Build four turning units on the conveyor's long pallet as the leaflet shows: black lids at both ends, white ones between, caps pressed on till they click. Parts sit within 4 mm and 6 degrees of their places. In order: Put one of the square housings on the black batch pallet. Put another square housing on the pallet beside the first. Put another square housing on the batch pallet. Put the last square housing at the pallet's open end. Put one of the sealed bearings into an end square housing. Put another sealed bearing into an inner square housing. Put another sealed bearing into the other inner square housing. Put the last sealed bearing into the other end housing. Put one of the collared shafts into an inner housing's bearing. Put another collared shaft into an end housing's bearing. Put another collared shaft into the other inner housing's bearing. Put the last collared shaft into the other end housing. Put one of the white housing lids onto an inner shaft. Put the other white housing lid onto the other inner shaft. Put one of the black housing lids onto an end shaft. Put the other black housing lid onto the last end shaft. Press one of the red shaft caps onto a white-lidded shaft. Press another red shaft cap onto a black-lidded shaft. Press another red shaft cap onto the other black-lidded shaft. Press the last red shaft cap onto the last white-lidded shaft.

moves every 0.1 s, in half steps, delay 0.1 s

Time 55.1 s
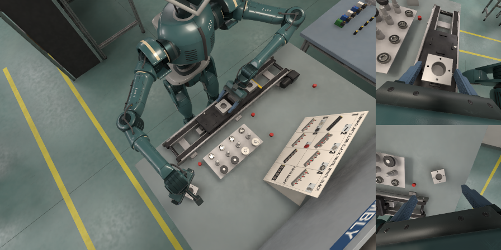C566 R469716269500600500456500410110e421670324 L515741373444569455437499578080e596678449

hold
hold
R500520500500500500470 L500480500
R500544500 L505462505502500498500
R500572500 L533456524505500493500
R500594500 L563464548510500487500
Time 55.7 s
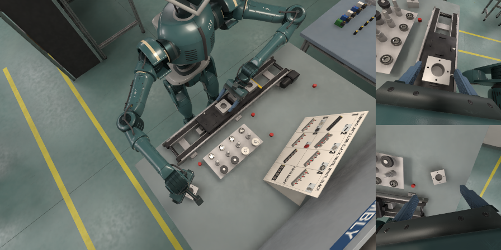C566 R469722269501600500456500410094e420673324 L516736374445571456437499578080e598674453

R500602502 L578474568512500485500e517460589
R502602502500500500500 L583482577514500486500e512466598
R502592500 L585488577514500484500e504476597
R500578498 L585494577516500482500e500484597
R498556498 L585494575516500484500e493490592
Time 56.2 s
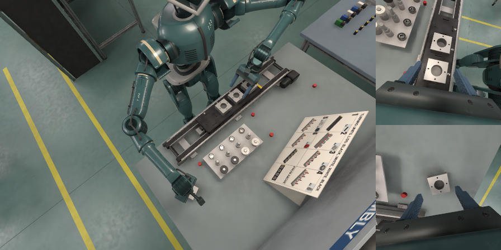C566 R469748269500600500456500410080e422683325 L538730393456582464437500577080e600666478

R498536500 L585492575514500484500e485494587
R498518502 L587490577514502482500
L587488579516502482500
L583490575516500484500
L583492575516500484500
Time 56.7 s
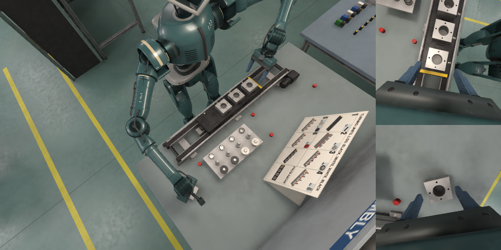C566 R469755269500600500456500410080e423685325 L561727413469592475437500578080e595666501

L583494577516500482500
L583494579516500482500
L583490579516500482500
L583486579514500482500
L585486579514500482500
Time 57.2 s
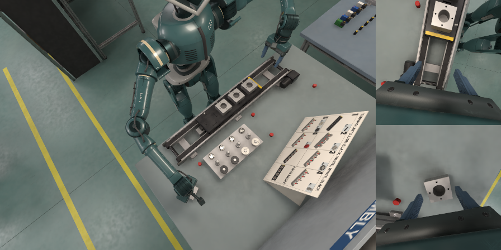C566 R469755269500600500456500410080e423685325 L583724433484598488437499577080e587671517

L585488577516500482500
L576490568514500484500
L563492558512500487500
L545496542509500491500
L529500528507500493500
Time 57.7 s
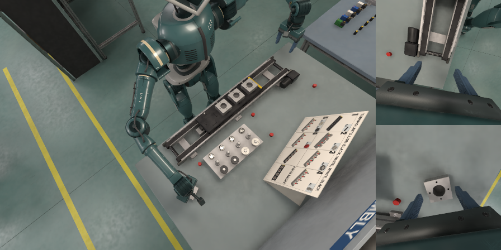C566 R469755269500600500456500410080e423685325 L602721451497600498437499577080e582673524

L516500514
L505500505
hold
hold
hold
hold
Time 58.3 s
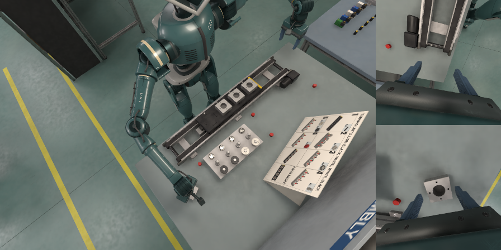C566 R469755269500600500456500410080e423685325 L605721454499600500437499577080e581674525

L500500498
hold
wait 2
R500516498
R498534498500498500500
R500538498
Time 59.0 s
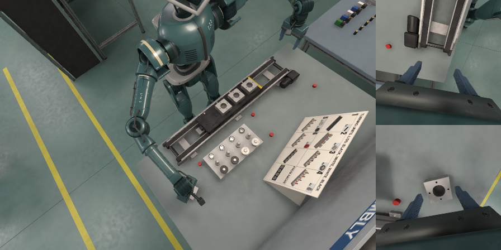C566 R469757269500600500456500410080e424686325 L605721453499600500437499577080e581673524

R500530500
R500514500
hold
hold
R500500500500500500471
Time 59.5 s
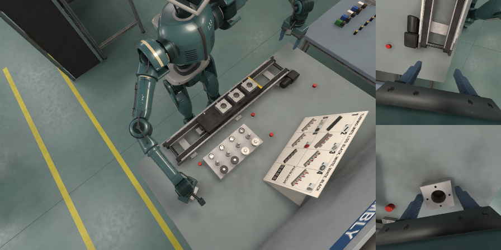C566 R469762268500600500457500410080e425688325 L605721453499600500437499577080e581673524

hold
hold
hold
hold
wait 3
R502482500
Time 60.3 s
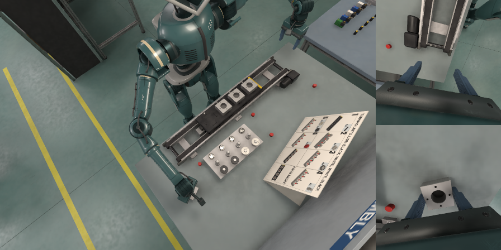C566 R469762268500600500457500410064e425688325 L605721453499600500437499577080e581673524

R500458498
R498424498500500500500
R496402503
R502400520500502500500
R511416542500506500500
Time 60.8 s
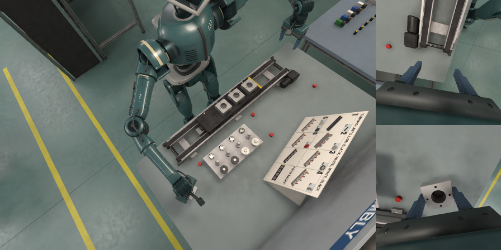C566 R468745269500600500456500410064e419680325 L605721453499600500437499577080e581673524

R520446569500510500500
R525476590502514500500
R530496600502514500500
R534502603502516500500
R532502603502516500500
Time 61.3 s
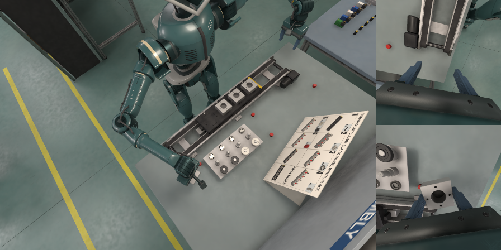C566 R475736290500600499447500415064e410678327 L605721453499600501437499577080e581673524

R531502605502514500500
R534502603500514500500e500500500
R536500603500516500500e510498497 Le498506498
R536500603502516500500e517500494
R535500605502514500500
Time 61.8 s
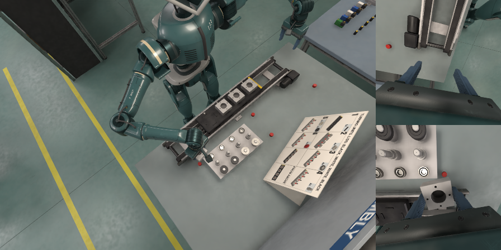C566 R484736317500600499435499424064e410678327 L605721453499600500437499577080e581674524

R534496603502514500500
R532496601500514500500
R534498599500514500500
R534502599502514500500
R529506588502510500500
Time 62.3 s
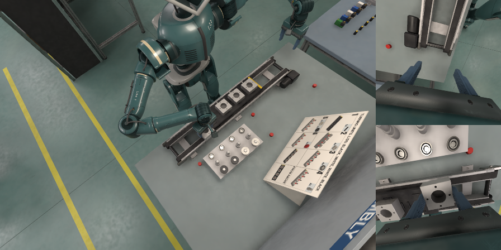C566 R493736344500600499426499433064e422681325 L605721453499600500437499577080e581674524

R525510574500506500500
R516508552
R508506535e524504499
R504502517e506498497
R501500504e500496498
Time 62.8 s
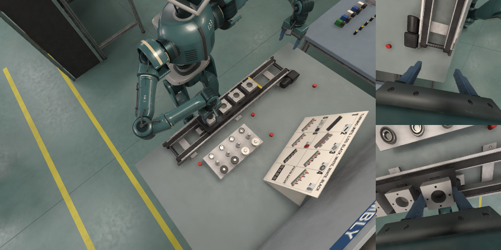C566 R498738360500600499423499436064e432683324 L605721453499600501437499577080e581674524

hold
hold
hold
R498508502500502498500
R496516501
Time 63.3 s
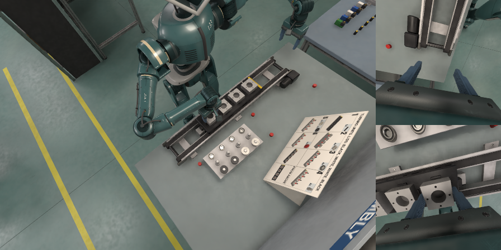C566 R498739360500600500423500436064e431684324 L605721453499600500437499577080e581674524

R494516501
R496510501
R498506500
R500504500
hold
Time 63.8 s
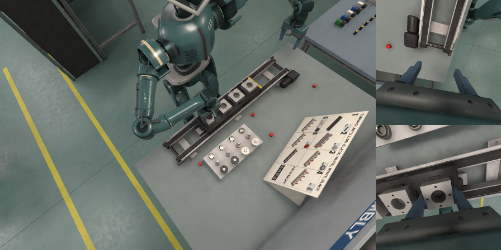C566 R497742360500600500423500436064e430685324 L605721453499600500437499577080e581674524

hold
R500502502500500500516
hold
hold
hold
hold
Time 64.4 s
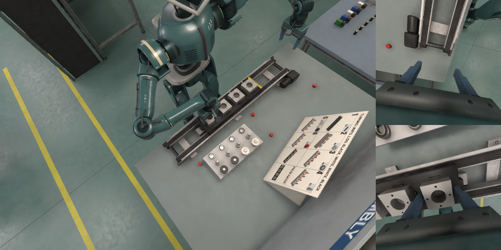C566 R497742360500600500423500436080e430685324 L605721453499600500437499577080e581674524

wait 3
R500480498
R501460492
R503450462
R503454430
R501474407
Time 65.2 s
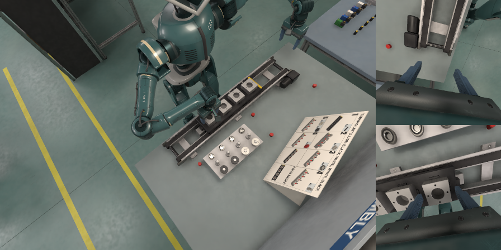C566 R498734355500600499423500436080e427680324 L605721453499600500437499577080e581674524

R499494397
R499502393
R501504393500500500500
R501514395
R498526403
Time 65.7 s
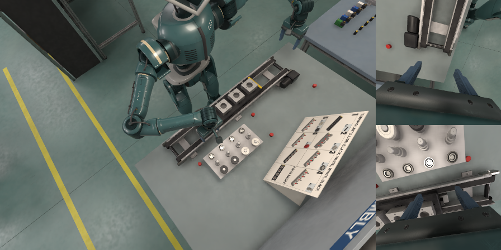C566 R497733327500600500423500436080e422679324 L605721453499600500437499577080e581674524

R497542423
R499554445
R500550468
R500532482
R501516492
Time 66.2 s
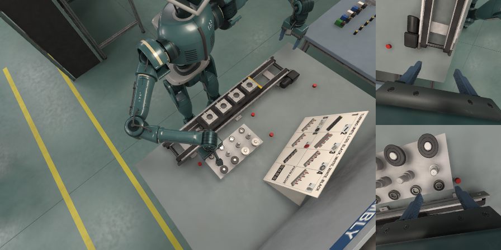C566 R497744311500600500423500436080e423683325 L605721453499600500437499577080e581674524

hold
hold
hold
hold
R502512498500500500462e504496499
R502526496
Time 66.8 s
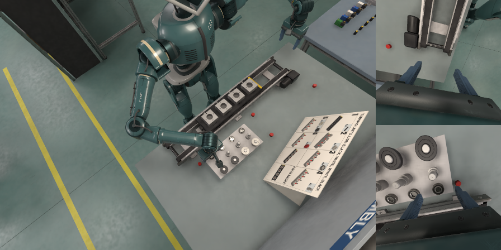C566 R497745310500600500423500436080e424683325 L605721453499600500437499577080e581674524

R502528496
R502522498
R502510500
hold
hold
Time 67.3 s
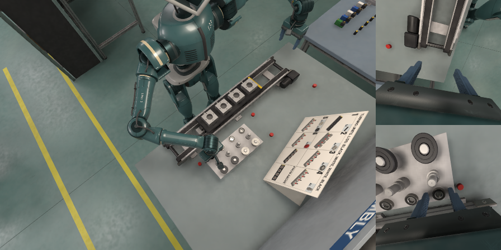C566 R498750310500600500423500436042e425685325 L605721453499600500437499577080e581674524

hold
R500500500500500500477
hold
hold
hold
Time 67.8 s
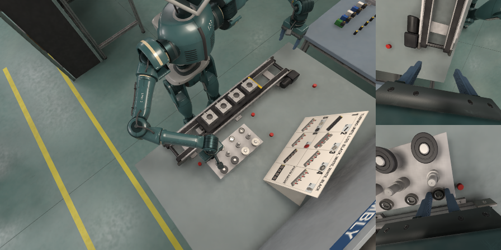C566 R498750310500600500423500436031e425685325 L605721453499600500437499577080e581674524

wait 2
R498480500
R498458500
R498430498
R500418504
R500430532498500498500
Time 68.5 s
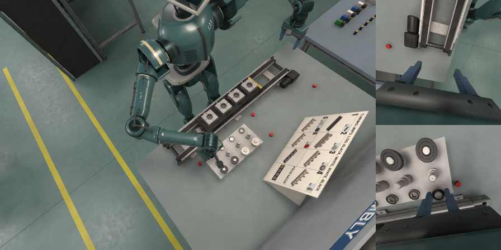C566 R497740310500600500423500436031e423680324 L605721453499600500437499577080e581674524

R500456566494500497500
R499478589493500495500
R498490597493500493500
R498498598495500493500
R498500600495500495500
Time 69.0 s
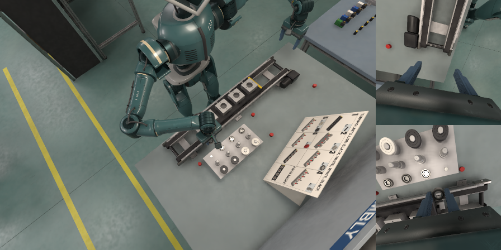C566 R497731330505600494423500436031e419679325 L605721453499600500437499577080e581674524

R499502603493500495500
R502504601493500493500e529502495
R503508589495500493500
R501510573497500496500
R500514546
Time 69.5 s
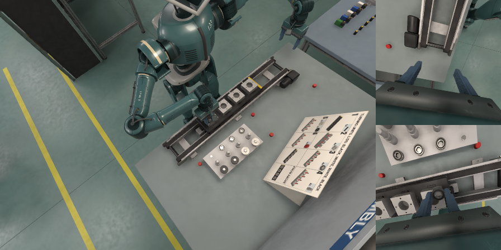C566 R497732355511599487423500436031e427680324 L605721453499600500437499577080e581674524

R499516522
R499512508500500500500
hold
hold
hold
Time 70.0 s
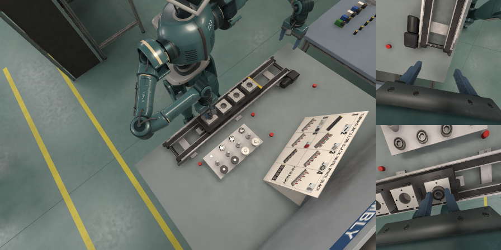C566 R497735360511599487423500436031e429682324 L605721453499600500437499577080e581674524

hold
R502506496
R502512496
R500514498
R498512500
R498510502502500502500
